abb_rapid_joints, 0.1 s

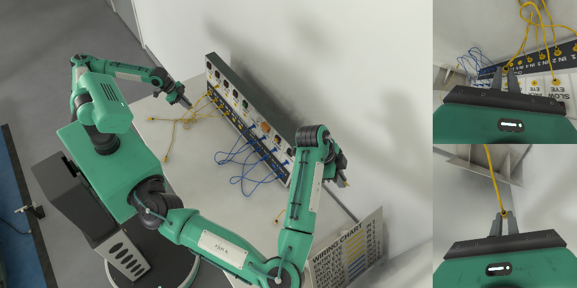R joints 123 72 -96 105 65 -112 82, 545 -553 1312, 30 -56 -77, 88 47 0, 13. L joints 57 71 -66 127 79 -50 -3, 515 225 1017, 36 -53 -76, 82 57 0, 13. Torso joints 694. Base. Camera -26 -627 2127, 37 43 -82, 77 -64 0
T_ROB_R: MoveAbsJ [123.4,71.6,-96.1,105.3,64.7,-111.6,81.8], vmax, fine, tool0;
T_ROB_R: g_MoveTo 12.7;
T_ROB_L: MoveAbsJ [56.9,70.7,-65.6,126.5,78.9,-50.2,-2.6], vmax, fine, tool0;
T_ROB_L: g_MoveTo 12.7;
Set_torso [693.5];
Set_base [0.0,0.0,0.0];

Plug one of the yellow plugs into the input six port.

T_ROB_R: MoveAbsJ [127.7,70.8,-96.2,103.4,67.1,-109.6,73.9], vmax, fine, tool0;
T_ROB_R: g_MoveTo 0.0;
T_ROB_L: MoveAbsJ [57.1,70.7,-65.5,126.6,79.2,-50.5,-2.5], vmax, fine, tool0;
T_ROB_L: g_MoveTo 0.0;
Set_torso [691.4];
Set_base [-0.1,0.0,0.0];
